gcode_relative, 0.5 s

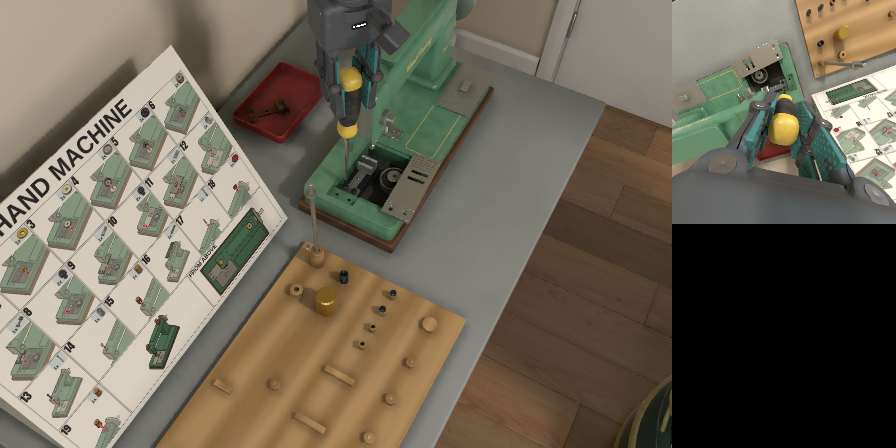R 901 7 232, 0 1 -100, 77 64 1, 27. Base. Camera 727 605 840, 17 -54 -82, -96 -29 -1

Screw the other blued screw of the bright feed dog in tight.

G91 G1 X-1.3 Y2.9 Z-1.4 A-0.3 B0.5 C-52.0 S0.0
